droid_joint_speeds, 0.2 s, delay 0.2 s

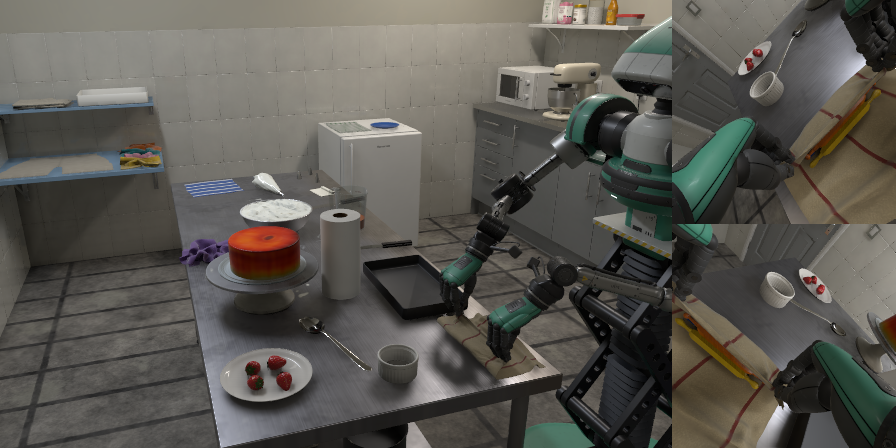R joints 42 25 -59 92 20 -68 46, 525 -39 890, 0 0 -100, 98 18 0, 0, tips 15 44 124, 22 53 126, 2 47 125, -12 47 122, -28 49 109. L joints 21 26 -27 98 22 -67 15, 525 158 887, 0 0 -100, -97 23 0, 0, tips 14 -41 125, 22 -50 126, 2 -49 125, -12 -47 122, -28 -49 110. Torso joints 356. Base. Camera 1200 1125 1594, -28 -90 -34, -95 30 -1

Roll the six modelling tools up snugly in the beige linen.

[-0.03, 0.00, -0.01, -0.01, -0.03, 0.03, 0.01, 1.00, 0.000, 0.000, 0.000, 0.000, 0.000, 0.000, 0.000, 0.000, 0.000, 0.000, 0.000, 0.000, 0.000, 0.000, 0.000, -0.04, 0.01, 0.00, 0.00, -0.01, 0.04, 0.00, 1.00, 0.000, 0.000, 0.000, 0.000, 0.000, 0.000, 0.000, 0.000, 0.000, 0.000, 0.000, 0.000, 0.000, 0.000, 0.000, 0.000, 0.000, 0.000, 0.00]
